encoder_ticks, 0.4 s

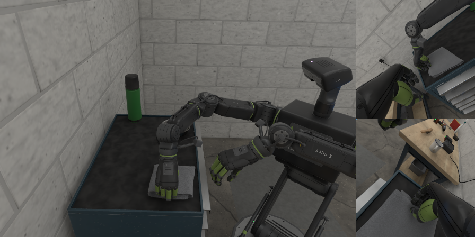R joints 108 33 -110 54 121 -69 -30, 622 -251 23, -15 -14 -98, 69 70 -21, 9, tips 15 36 123, 21 59 125, 4 60 125, -13 57 122, -28 59 110. L joints 111 12 -87 81 87 -58 31, 537 -105 142, 12 -12 -99, -70 69 -17, 26, tips 15 -26 124, 21 -67 125, 4 -68 126, -13 -68 122, -28 -70 109. Torso joints 349. Camera 1040 188 673, -61 -62 -49, -72 70 2
3280,2429,791,2662,3422,1262,1711,9,15,36,123,21,59,125,4,60,125,-13,57,122,-28,59,110,3312,2188,1053,2967,3036,1386,2399,26,15,-26,124,21,-67,125,4,-68,126,-13,-68,122,-28,-70,109,349

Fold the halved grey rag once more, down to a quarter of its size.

3273,2432,792,2666,3419,1269,1710,12,16,34,123,21,61,126,4,60,125,-13,56,122,-28,58,110,3311,2187,1053,2965,3036,1386,2398,27,15,-26,125,21,-67,125,4,-68,126,-13,-68,122,-28,-70,109,349
